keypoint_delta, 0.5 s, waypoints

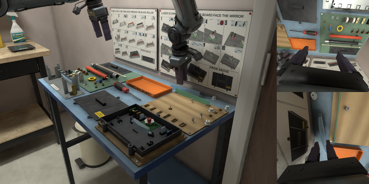R 179 332 847, 13 98 16, -63 21 -75, 24. L -164 150 956, 16 98 10, -53 0 85, 94. Base. Camera 385, -1 41 91, 100 3 0

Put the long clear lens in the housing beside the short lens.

R489528513 L500499500 B500499500
